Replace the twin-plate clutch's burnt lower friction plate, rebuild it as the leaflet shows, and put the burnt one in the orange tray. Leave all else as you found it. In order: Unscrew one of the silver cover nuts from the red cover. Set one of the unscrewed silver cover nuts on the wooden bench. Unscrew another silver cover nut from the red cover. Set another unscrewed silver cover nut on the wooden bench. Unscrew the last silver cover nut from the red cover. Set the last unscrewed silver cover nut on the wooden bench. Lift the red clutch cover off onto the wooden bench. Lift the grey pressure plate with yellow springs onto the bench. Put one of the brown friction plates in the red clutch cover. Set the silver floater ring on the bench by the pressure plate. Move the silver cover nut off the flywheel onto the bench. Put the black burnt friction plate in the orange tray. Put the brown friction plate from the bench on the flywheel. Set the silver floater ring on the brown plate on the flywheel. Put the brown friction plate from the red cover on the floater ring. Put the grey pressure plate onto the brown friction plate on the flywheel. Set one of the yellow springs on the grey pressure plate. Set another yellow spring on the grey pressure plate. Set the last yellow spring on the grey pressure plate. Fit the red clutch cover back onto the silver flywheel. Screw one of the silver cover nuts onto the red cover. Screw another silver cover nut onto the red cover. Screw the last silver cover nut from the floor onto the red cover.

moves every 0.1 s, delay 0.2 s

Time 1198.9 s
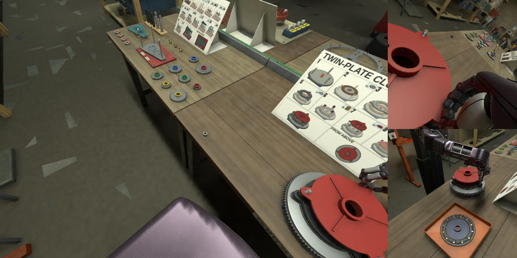C554 R621612281498600499427499568014t513526605i520551605m505553606r492534555l482533550e601554217 E550555

Rt501509497i499497499m500496498r500500498l500500498
Rt501511496i500495498m499494497
Rt500506498i500497499m500496498r500500498l501500498
Rt500506498i500496499m500495498r500500498l501500498
Rr500500498
Rt500507498r500500498l500500498
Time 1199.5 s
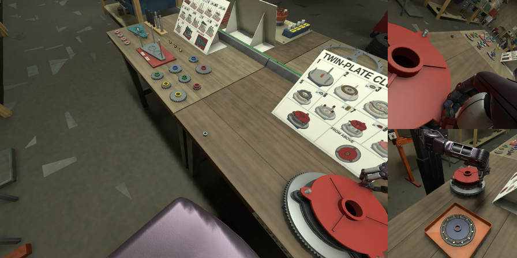C554 R621612281498600499427499568011t513527604i520550605m506553605r492534552l483533547e601554217 E550555

Rr500500498l500500498
hold
Rr500500498l500500498
hold
Rr500500498l500501499
R498499499
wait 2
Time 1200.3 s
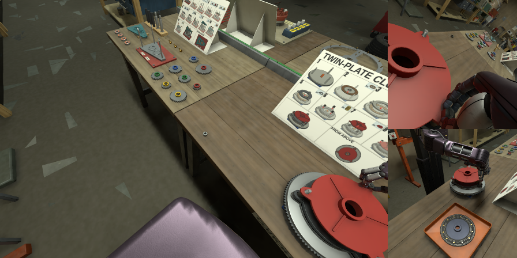C554 R621612281498600499427499568011t513527604i520550605m506552605r492534549l482533544e601554217 E550555

R498498500499517499500t501508498r499501499l500501499
R498499500499535499500
R498499499500543499500
R499499500500544500500t502509497m499494498r500501499e501482468
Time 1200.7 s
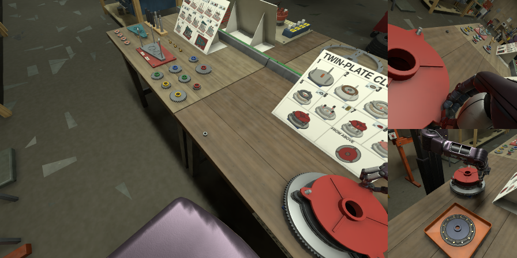C554 R621612281499600498438501579011t512527604i520549605m506553605r492535548l482534543e601554214 E550555

R499499501500543500500t503510497i499497499m499492497
R499499501500541499500t504511497m499491497
R499499501500538499500i499496499m499490497r500501500e498467498
R499499500500533500500e498473504
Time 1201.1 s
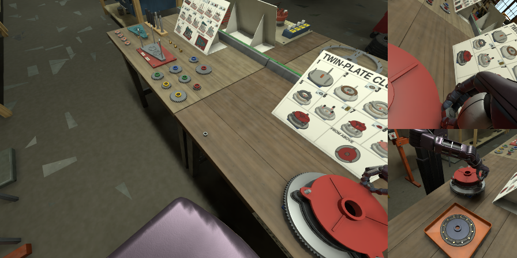C554 R621612281498600498494501600011t511528604i520549605m505554605r491535547l482535543e602548201 E550555

R498500500500531501500t505511497e499489501
R498500500500536501500e500505499
R499500500500542500500t507512497i498496499m501490496
R500500500500545499500m501491496
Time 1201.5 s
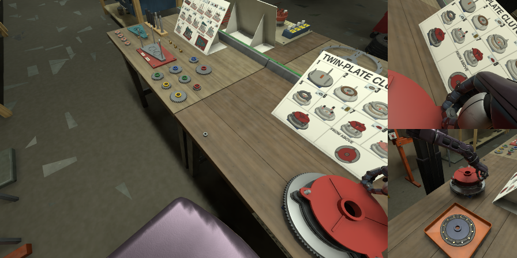C554 R620612281498600499546502589010t510529604i521548605m504554606r492536547l482535543e602539201 E550555

R502500500499545499500t503509497
R502500499499546500500t500506497i499499499e500503528
R502500499499546500500t500505498m499491497e498497535
R501501499499545499500i500499500m499490496e495491540
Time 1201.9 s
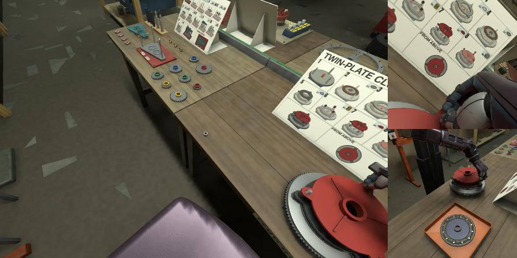C554 R621612282498600501590502544009t514529604i519547605m506554606r492536547l482535543e602541208 E550555

R500501498498546499500t502511497i500499500m499489496e490484546
R500500496498545500500t500510497m499489495e485479548
R499500496498546500500m499488495e481480549
R500500496498546500500t499510497e479485548
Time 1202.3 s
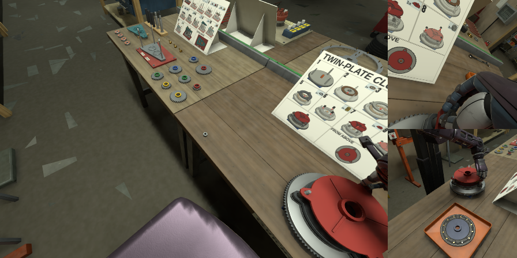C554 R621612282499600502599501484007t515530604i520546604m506553606r492536547l482535543e598535225 E550555

R500500497499544500500i499497499m499491496e480493543
R499500498499529500500m499492497e487499526
Rt502511497i500499500m499493498
R498500498499503501500t504510497i500501500
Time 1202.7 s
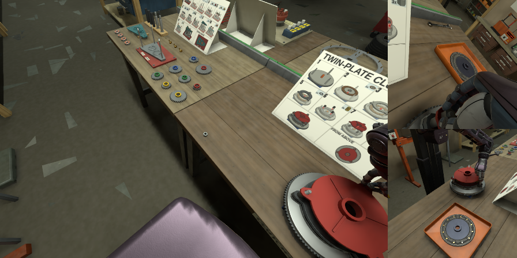C554 R622612282500600501577501436010t512527605i520547604m506552605r492536547l482535543e593532239 E550555

Rt504509497m499493497
Rt503507498i500502500m499494497
Rt502504499i500501500m500497499
Rt500501500i500499500m501500500
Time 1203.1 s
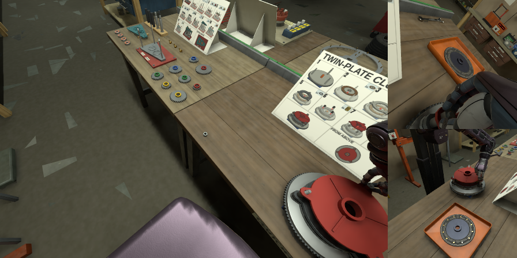C554 R622612282500600500573501432012t512526605i520549605m505552606r492536547l482535543e591532242 E550555

Rt499499500i500501500m500502500
R498500499500500500500t499497500i500503500m500504500
Rt500492500i500510500m500508500r500500501l500500501
Ri500511500m500506500r500498503l500499503
Rt501496500i500508501r500499503l501498505
Rt501500500i500503501r500499505l500499504
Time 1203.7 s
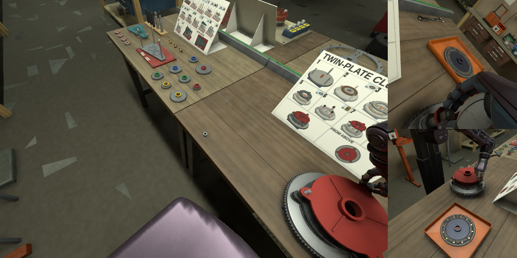C554 R622612281499600500573501432020t511522605i520553605m506557606r492536547l482535543e591532242 E550555

hold
Ri500499500m500499500r500500503l500500502
hold
Rr500500502
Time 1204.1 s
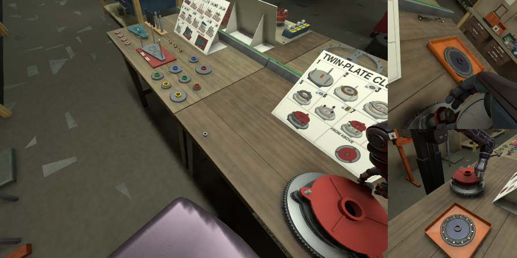C554 R622612281499600500573501432029t512518605i520560606m506560606r492535553l482533548e591532242 E550555

Rl500500501
R498499501500498500500
R498500500500485500500r500499501
R498500500500470500500
R498499499501461500500
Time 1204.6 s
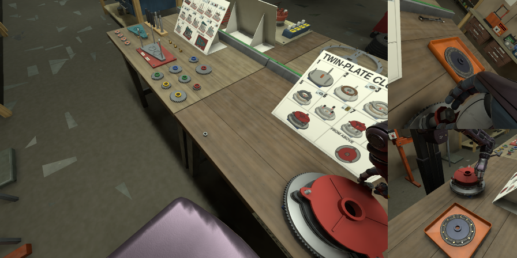C554 R622612282499600500575501434028t512519605i520560606m506559606r492534555l482533550e591532242 E550555

R498499499501460500500e514498466
R498500499500459500500e517508459
R498500500500459500500e518517454
R498500500501459500500e516524451
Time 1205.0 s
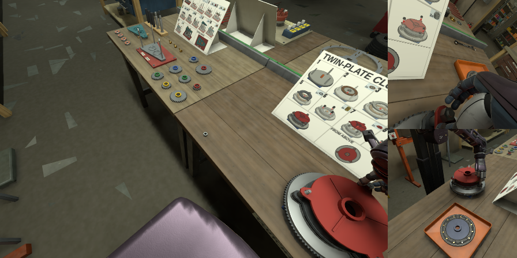C554 R622612282499600500598501482028t513519605i520560606m506559606r492534556l482533550e595529232 E550555

R498500500501461500500e513527452
R499500499501474500500e507520467
R500500499501489500500
hold
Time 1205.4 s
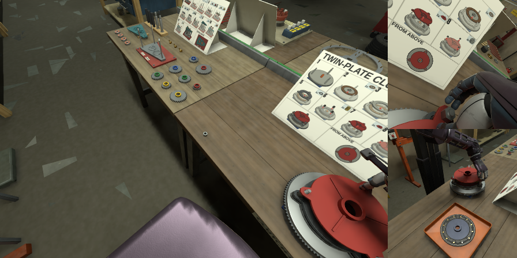C554 R621613282499600500592501539028t513519605i520560606m506559606r492534556l482533550e601539211 E550555

R499500501500500500500
R499500500
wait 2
R499501500
Rt500500499
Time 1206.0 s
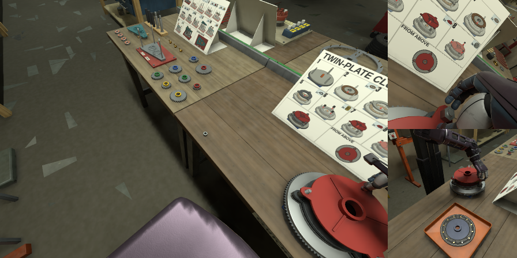C554 R621612282498600500591501541028t513519604i520560606m506559606r492534556l482533550e602539210 E550555

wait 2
Rt499500500
hold
Rt500509501i500494500m500494500
Rt500511501
Rt500510500i500493500m500494500
Ri500494500m500499499
Rt501509497i499495499m499493497r500500499
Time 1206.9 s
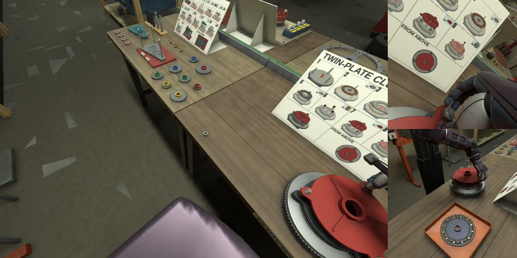C554 R621612282498600501591501541021t513523605i520556606m506558606r492534556l482533550e602539210 E550555

Rt502518493i498491497m499488495r500500497l500500498
Rt502521491i498490496m499487495
Rt502523490i498488495m499485494r500500497l501500498
Rt503524490r500500498l501501498
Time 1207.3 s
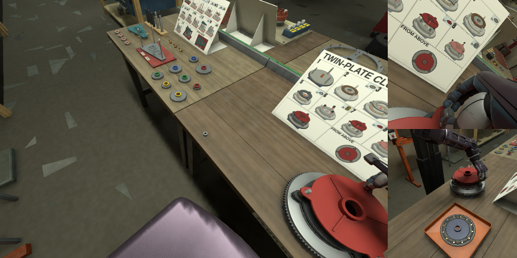C554 R621612282499600501591501541014t513527604i520551606m505556606r492534554l482533549e602539210 E550555

R499501499t503525489m500484493r500500498
Rt504526488m500483493r500500498l500500498
hold
Ri498492497r500500498l500500498
R499501499499501501500
R499501499499509501500
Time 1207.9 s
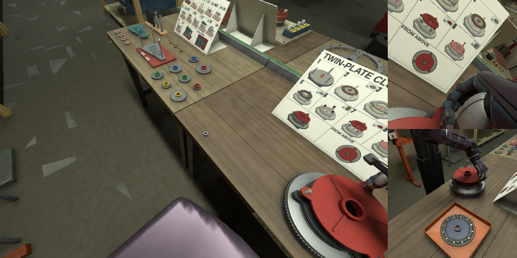C554 R621612282499600501591500541012t512528604i520549604m504556606r492534550l482534545e602539210 E550555

R499501499500519500500r500501498l500501499
R500501499500524500500
R500501499499525501500
R500501499499526501500e496495524
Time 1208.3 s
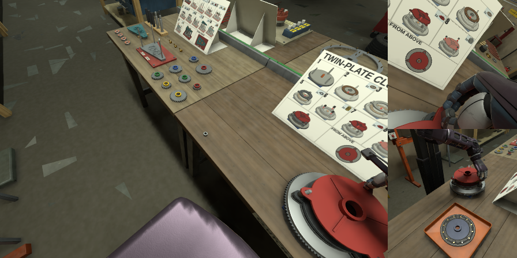C554 R621612282499600501596500526012t510528604i520549604m504557606r492534548l482534544e602539212 E550555

R500501498499526500500t509525489m500481491r500501499l500500499e493487528
R500501498499525500500e491484529
R500500498499524500500t512525489e490487528
R500500499500517500500e493492519
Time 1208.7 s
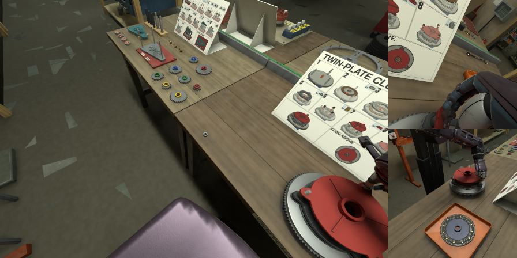C554 R621613282499600501600501492011t507529603i520549604m506557606r492535547l482535543e600538221 E550555

R499500500500508500500t513525489r499501500
hold
Rt514526488
hold
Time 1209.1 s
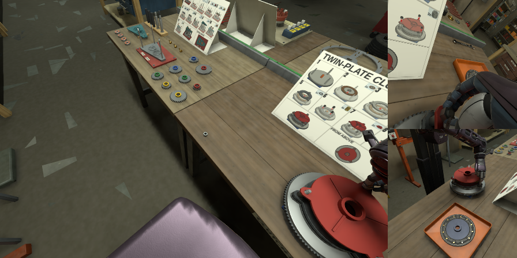C554 R622613282499600501596501473011t507529603i520549604m506555606r491536547l482535542e597534229 E550555

Rt515526488
R499499501
R499498501
Rt516526488i498491497
R499497501
hold
Rt517526488
hold
Rt516525489
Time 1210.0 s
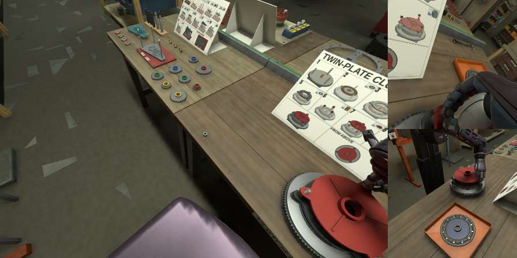C554 R621613281499600500596501473011t508529604i520550605m506555606r491536547l482535542e597534229 E550555

Rt513520492i498493497m499486494
Rt505508498i499497499m499495498
Rt500499500i500501500m500501500
Rt500497500i500503500m500503500
Rt501495500i500505500m501507500
Rt504490500i500509500m500506500r500500501l500500501
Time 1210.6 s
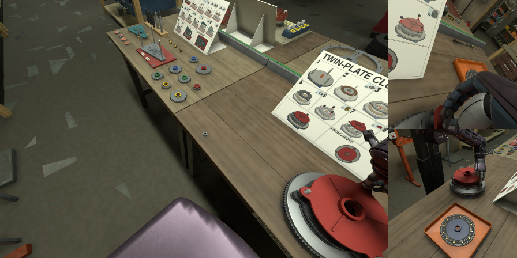C554 R621612282499600501596501473013t507528604i520551605m505554605r491536547l482535542e597534229 E550555

Rt506490500i500507500m500503499r500498505l500499504
Rt504494501m499500500r500499504l500499503
Rt502499500r501498504l501499505
Rr501498503
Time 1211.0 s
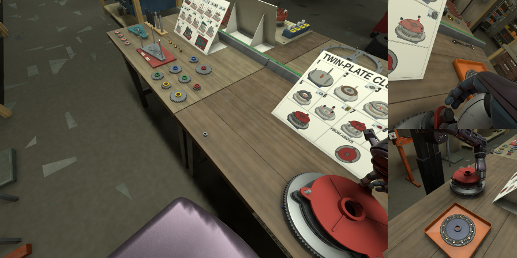C554 R621612282499600501596501473028t510519604i520559605m506561605r491535549l481534544e597534229 E550555

Rr500499503l501499503
hold
Rl500500501
Rr500500501l500500501
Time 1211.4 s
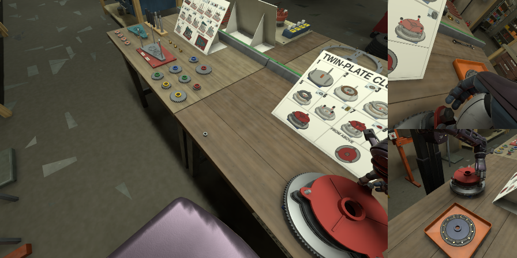C554 R621612282499600501596501473030t512518604i520560605m505560606r492533554l482533549e597534229 E550555

Rt500500501
Rr500501501
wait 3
R495485503e495484504
R491472507500498500500e492474504
R485471511500495500500e492476504
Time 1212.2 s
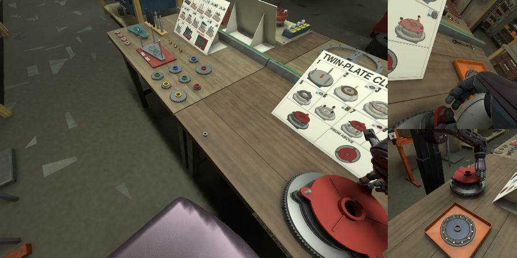C554 R621610282499600501596501473030t512518605i520560605m505560606r492534555l482533550e596532230 E550555

R480482512500492500500
R479492512500489500500
R479499511500487500500
R480501511500485500500
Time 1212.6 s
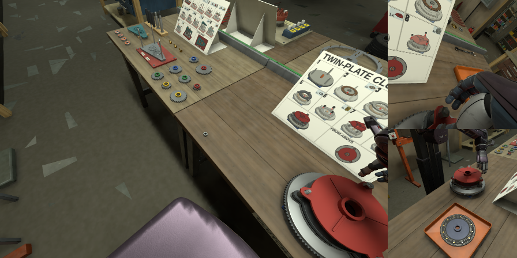C554 R615602287499600501599501483030t512518605i520560605m505560606r492534555l482533550e594525231 E550555

R481501511500484500500
R481500511500484500500
R481499511500484500500
R481499511500484500500
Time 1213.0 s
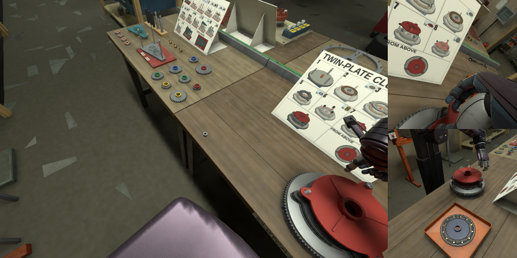C554 R607603291499600500600501505030t512518605i520560605m505560606r492534555l482533550e594524232 E550555

R480500512500483500500
R478500513501482500500
R478501513501483500500
R477501513500483500500
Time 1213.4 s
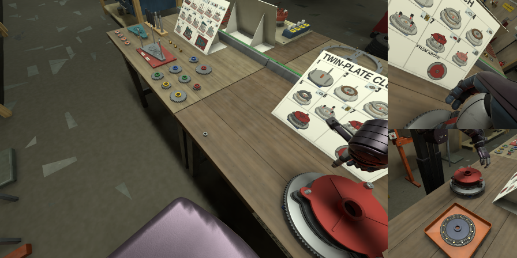C554 R600603295499600500597501526030t512518605i520560605m505560606r492534555l482533550e593524232 E550555

R476501513500483501500
R474500514500482501500
R475501514500482500500
R475500515500482500500
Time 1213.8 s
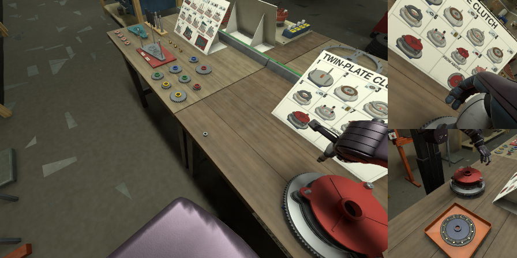C554 R590603302498600500586501552030t512518605i520560605m505560606r492534555l482533550e592524235 E550555

R476500515501481500500e496499508
R476500514501481500500
R476501513500481500500
R476501513500482500500
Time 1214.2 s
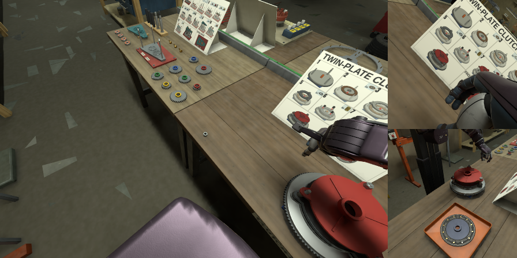C554 R582604307499600500571501570030t512518605i520560605m505560606r492534555l482533550e591525237 E550555

R476502514501482500500
R475503514501481500500
R474503514500481500500
R474504514500481500500e498512508
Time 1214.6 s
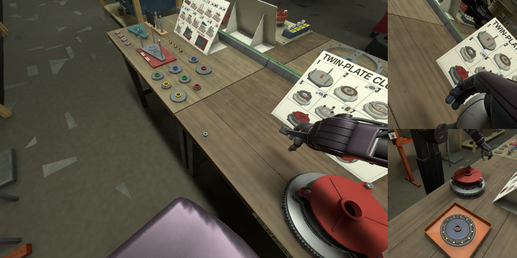C554 R572605313499600500551501586030t512518605i520560605m505560606r492534555l482533550e590525241 E550555

R474504513500482501500e501518507
R474505512500482501500e501520507
R474505512501482500500e499517509
R474508513501482500500e496514511
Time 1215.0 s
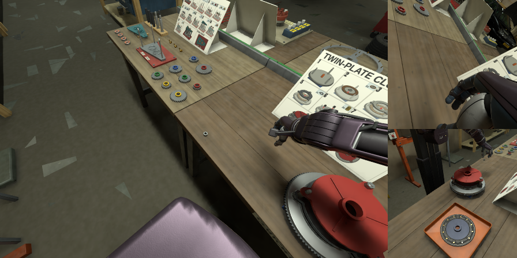C554 R562606318498600499526501597030t512518605i520560605m505560606r492534555l482533550e589530245 E550555

R474508513501482500500
R473508513500483500500
R472508513500483500500
R471508513500484500500e489512516
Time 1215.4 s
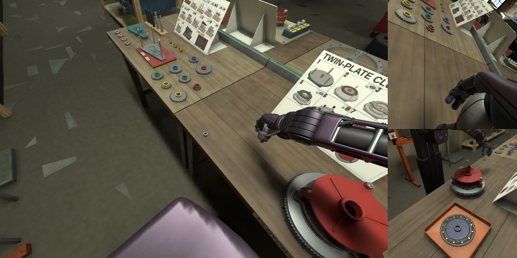C554 R552609324498600500500500600030t512518605i520560605m505560606r492534555l482533550e587535249 E550555

R471508513500485500500e489516516
R471509513500485501500e487513516
R472510513501485501500e486513516
R473509513501485500500e487519515
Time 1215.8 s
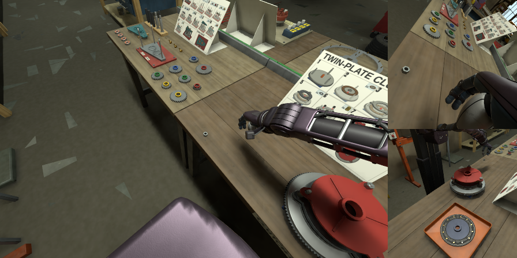C554 R539613330498600499475501597030t512518605i520560605m505560606r492534555l482533550e581540258 E550555

R473507513501485500500e488523513
R473508512501486500500e487525512
R473510511500487500500e485527512
R473509511500488500500e484530511
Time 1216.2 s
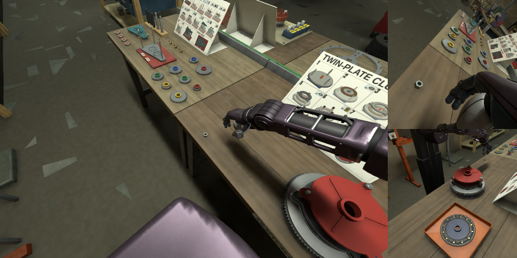C554 R528617335498600499455500589030t512518605i520560605m505560606r492534555l482533550e575549264 E550555

R472510512500488500500e481533510
R472515512501490500500e477536510
R473521513501493500500e473538508
R477527512501496500500e471538506
